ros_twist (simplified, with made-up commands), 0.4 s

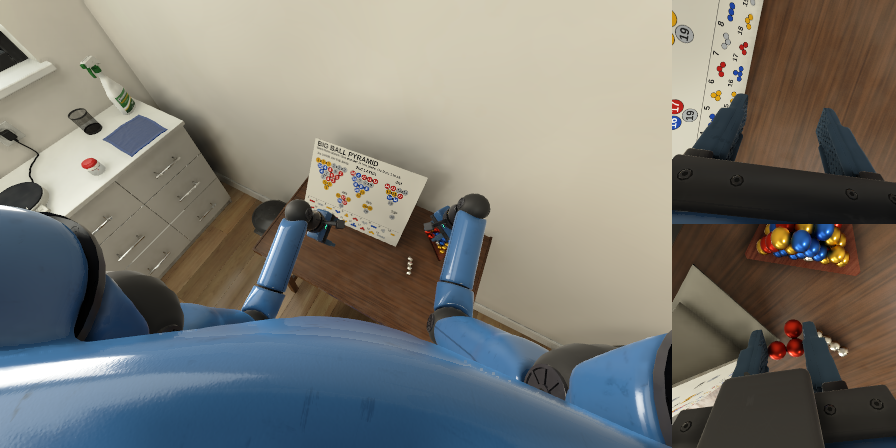R 522 -269 130, 13 14 -98, -78 -60 -19, 37. L 472 72 119, 21 -42 -88, -92 22 -32, 68. Base. Head 9 62. Camera 94 10 903, 47 7 -88, 15 -99 0

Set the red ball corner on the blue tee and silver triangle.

right_twist: {linear: {x: 0.074, y: -0.185, z: -0.033}, angular: {x: 0.19, y: 0.51, z: -0.52}}
right_gripper: {position: 0.027}
left_twist: {linear: {x: 0.000, y: 0.000, z: 0.000}, angular: {x: 0.00, y: 0.00, z: 0.00}}
left_gripper: {position: 0.068}
cmd_vel: {linear: {x: 0.000, y: 0.000}, angular: {z: 0.000}}
head: {pan: 0.00, tilt: 0.00}
